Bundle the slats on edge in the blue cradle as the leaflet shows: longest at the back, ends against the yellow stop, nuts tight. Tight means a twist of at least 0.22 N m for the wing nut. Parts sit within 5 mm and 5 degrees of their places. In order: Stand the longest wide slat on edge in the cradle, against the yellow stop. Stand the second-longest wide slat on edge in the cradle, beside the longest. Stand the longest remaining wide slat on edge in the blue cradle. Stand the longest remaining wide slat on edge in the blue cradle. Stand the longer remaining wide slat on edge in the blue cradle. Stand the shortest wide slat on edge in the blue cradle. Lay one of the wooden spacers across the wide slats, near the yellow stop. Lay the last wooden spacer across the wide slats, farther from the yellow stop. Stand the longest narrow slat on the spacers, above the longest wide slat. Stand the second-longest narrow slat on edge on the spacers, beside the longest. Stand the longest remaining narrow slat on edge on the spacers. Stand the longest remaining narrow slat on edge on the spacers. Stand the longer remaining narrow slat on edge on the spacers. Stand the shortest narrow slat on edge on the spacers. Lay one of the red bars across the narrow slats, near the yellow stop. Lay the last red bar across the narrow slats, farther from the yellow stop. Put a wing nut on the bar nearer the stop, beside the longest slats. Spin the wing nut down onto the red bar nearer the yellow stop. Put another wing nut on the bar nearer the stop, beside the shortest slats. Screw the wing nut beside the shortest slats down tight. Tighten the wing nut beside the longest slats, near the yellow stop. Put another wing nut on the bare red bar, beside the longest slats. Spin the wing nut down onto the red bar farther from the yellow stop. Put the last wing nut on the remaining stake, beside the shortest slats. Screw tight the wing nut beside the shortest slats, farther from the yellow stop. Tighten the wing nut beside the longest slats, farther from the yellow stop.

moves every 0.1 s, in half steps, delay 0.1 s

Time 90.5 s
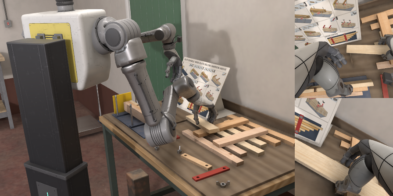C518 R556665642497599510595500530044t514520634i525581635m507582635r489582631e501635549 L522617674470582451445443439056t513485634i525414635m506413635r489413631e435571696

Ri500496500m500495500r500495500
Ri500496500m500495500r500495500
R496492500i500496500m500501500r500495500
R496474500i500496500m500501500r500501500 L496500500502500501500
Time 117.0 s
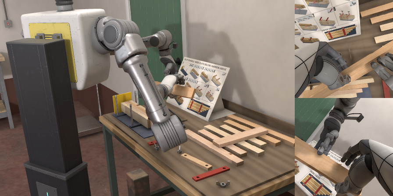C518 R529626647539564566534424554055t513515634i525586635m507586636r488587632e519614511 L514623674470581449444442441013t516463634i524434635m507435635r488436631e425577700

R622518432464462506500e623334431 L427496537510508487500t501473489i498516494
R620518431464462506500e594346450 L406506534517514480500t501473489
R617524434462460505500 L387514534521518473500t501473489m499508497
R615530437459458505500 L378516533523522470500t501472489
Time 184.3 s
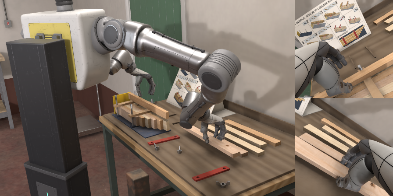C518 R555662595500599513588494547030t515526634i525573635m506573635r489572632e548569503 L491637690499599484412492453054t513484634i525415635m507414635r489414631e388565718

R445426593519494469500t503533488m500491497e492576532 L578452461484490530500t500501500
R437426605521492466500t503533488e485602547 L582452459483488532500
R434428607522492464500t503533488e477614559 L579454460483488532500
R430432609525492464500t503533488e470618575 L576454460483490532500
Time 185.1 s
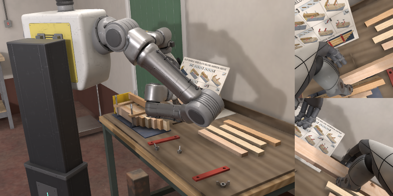C518 R532635640545577545564437543030t515526634i524573635m506573635r489572632e537610531 L521620674464584459433446449056t513485634i525414635m507413635r489413631e435546702

R438464600526490462500t502533488e472554602 L520484487496496507500
R451472575520492472500t502533488e482534578 L508492495498498503500
R467482550513494482500t502533488e489518552
R484490523508496491500t502533488
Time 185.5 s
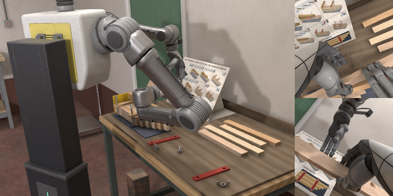C518 R523629657558559557547419536030t515526634i524573635m506573635r489572632e532619548 L524619672461581456436442450056t513485634i525414635m507413635r489413631e439545699

R494496506t502533488
Rt502533488
Rt502533488
Rt501533488 L496498500
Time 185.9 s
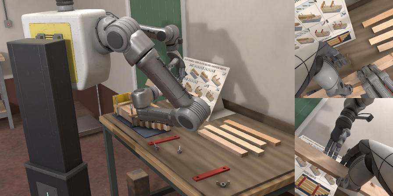C518 R522628658558557558545418535030t515526634i524573635m506573635r489572632e532619549 L524619672461581456436442450056t513485634i525414635m507413635r489413631e439545699

Rt501533488
R496498500t501533488
Rt501533488
Rt501533488
R497498498t501533488
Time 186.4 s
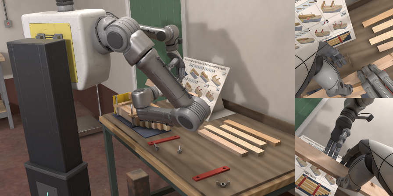C518 R522629658558557558545418535030t515526634i524573635m506573635r489572632e532619549 L524619672461581456436442450056t513485634i525414635m507413635r489413631e439545699

Rt501533488i499482494
Rt501533488
Rt501533488 L492508495502502501500t501496500i500503500m500503500r500503500
Rt501533488 L482524487503504502500t501493500i500507500m500507500r500507500
Rt501533488 L476534482503506502500t502490500i500510500m500510500r500510500
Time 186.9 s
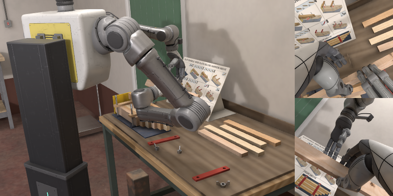C518 R522629658558557558545418535030t515526634i525572635m506573635r489572632e532619549 L523620672460581457436442450053t513484634i525415635m507414635r489414631e439546699

Rt501533488 L476532485t502489500i500511500m500511500r500511500
Rt501533488 L481522488502502501500t502490500i500511500m500511500r500511500
Rt501533488 Lt501491500i500511500m500511500r500511500
Rt500533488 Lt501491500i500510500m500511500r500510500
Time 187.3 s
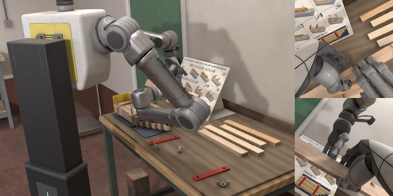C518 R522629658558557558545418535030t515526634i525572635m506573635r489572632e532619549 L519626669459582460435442451027t515471634i525428635m507428635r489428631e438549699

Rt500533488 Lt501492500i500505500m500505500r500505500
Rt500533488 Lt500498500i500504500m500504500r500504500
Rt500534488 L496500500t500496499i500504499m500502499r500504500
Rt500534488 Lt501484494i499511496m499506497r500506500
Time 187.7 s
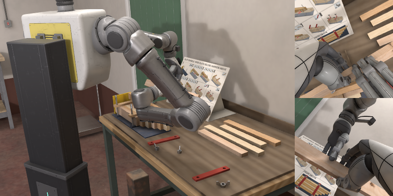C518 R522629658558557559545418535030t515526634i525572635m506572635r489572632e532619549 L519626669458582460435442451016t516466634i525434636m507435636r489435631e438549699

Rt500534489 Lt503471488i498516493m499508496r500504499
Rt500534488 Lt503468486i497517493m499509496r500505498
Rt500534488 Lt503468487i497518493m500509497r500506497
Rt500534488 Lt503469487
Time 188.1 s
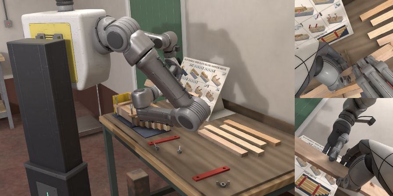C518 R522629658558557559545418535030t515526634i525572635m506572635r489572632e532619549 L519626669458582460435442451013t516465634i525436635m506436635r489437632e438549699

Rt500534488 Lt503469487
Rt500534488 Lt503470487r500505498
Rt500534488 Lt503472489i497516494m499508497
Rt500534488 Lt502474490i497515494m499507497r500504498
Rt499518496i499491498m500496499r500496499 Lt502476491i498514495
R497496498t500501500i500499500m500499500r500499500 Lt502477491i499513495m500506497
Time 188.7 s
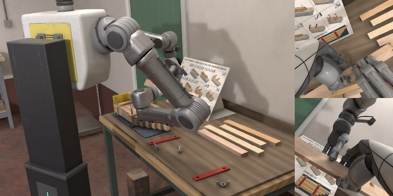C518 R522629658558557559545418535030t514526634i525572635m506572635r489572632e532619549 L519626669458582460435442451013t516465634i524436635m506436635r489437631e438549699

R495496497t500499500i500501500m500501500r500501500 Lt502478492r500503499
Lt501478492i498512495
R494496499t500500499i500501500m500501500r500502500 Lt502477492
R494496499i500501500m500501500 Lt502476491i497513495
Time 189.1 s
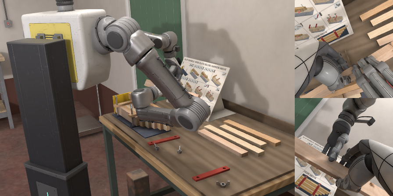C518 R522628658558557559545418535034t514523634i525574635m506574635r489573632e532619549 L519626669458582460435442451013t516465634i525436635m506436635r489436631e438549699

R490488486t500497500i500505500m500505500r500505500 Lt502474490i498515494m500507497r500504498
R481476470r500506499 Lt502473489i498516494m500508497
R495468447496500502500t500499500e512484462 L490494508t502471488i498517493
R528466428492502509500t500501500e535458437 L477488521t502471488
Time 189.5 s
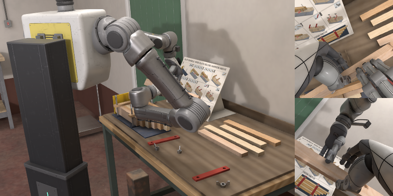C518 R520624652557558558546419536041t514521634i525578635m507578635r489579631e532618544 L519626670458582460435442451013t516465634i525436635m507436635r489437631e438549700

R564468412491504515500e552430412 L463484536502500497500t502471488
R585468405488504519500i499500500e560402396 L453486546503500495500t502472488
R596476402486504519500t500501500r500499500e561376390 L437496548508504486500t502472489
R600484404485506521500e558350395 L420512542515508472500t502473489i497516494
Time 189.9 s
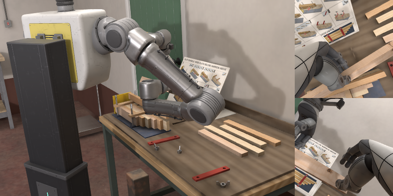C518 R537619633549570551557429542040t514522634i525579635m507579635r489580631e544598523 L510624679462585463432448449012t516465634i525436635m507436635r489437631e426546708

R601504410481508526500e549338413 L402524536522510462500t502473490
R603528421478508531500e539336433 L389530535524512454500t502474490m499507497r500503499
R602556434476508535500e529360461 L391532531524512454500t501475490i498516494
R597578450475510536500e522400488 L403532527521510459500t501476491
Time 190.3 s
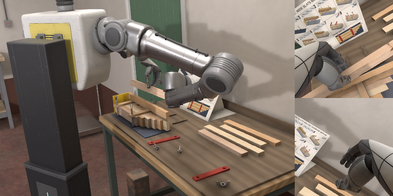C518 R558626616534586538572450548040t514523634i525579635m507579635r489579631e553565508 L491630687489598482416481449013t516465634i524436635m506436635r488437631e395553719

R595596460474510538500 L424526521517508468500t501476491i499515494
R594602466473508540500 L448520515511506479500t501476491
R590602469474508538500 L471512508507504488500t501476491
R586598471475508536500 L486504503t501476491
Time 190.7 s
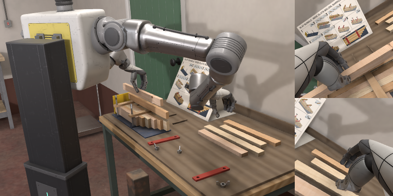C518 R576648608509598519585482550040t514523634i525579635m507579635r489579631e556557510 L480635691505599491412500452013t516465634i525436635m506436635r488437631e376563719

R566584477480506528500 Lt501476491
R539562487488504516500e512524531 Lt501476491
R514538492494502506500 Lt501476491
R502514497 Lt500476491
